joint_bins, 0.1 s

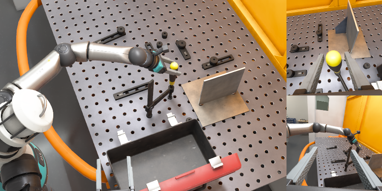R joints 23 41 32 126 -57 85 -19, 301 -168 1314, 29 96 -7, 96 -29 1, 80. L joints 94 33 -96 62 -113 48 37, 695 211 1120, 73 -1 -68, -3 -100 -1, 50. Torso joints 325. Camera 206 -633 2441, 20 49 -85, 93 -37 0

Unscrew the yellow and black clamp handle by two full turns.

128 128 128 128 128 128 128 255 123 129 139 116 157 127 77 158 128
